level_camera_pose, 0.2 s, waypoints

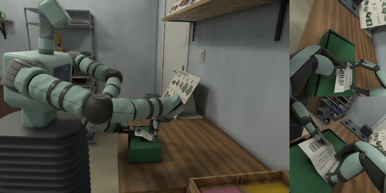R 42 393 795, -21 98 -1, -20 -4 98, 44, tips 13 11 104, 18 68 106, 3 68 105. L -30 378 803, 99 15 1, 10 -64 -76, 0, tips 12 -37 105, 19 -38 104, 4 -38 105. Camera 1276, 0 27 96, 100 -2 0
R510598449479598499480496598044t500500500i500500500m500500500 L493594451599515501510436424000t500500500i500500500m500500500

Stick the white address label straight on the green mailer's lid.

R510599449479598499480496598044t500500499i500500499 L493594451599516502512436424000t506489495i498506497m500503498
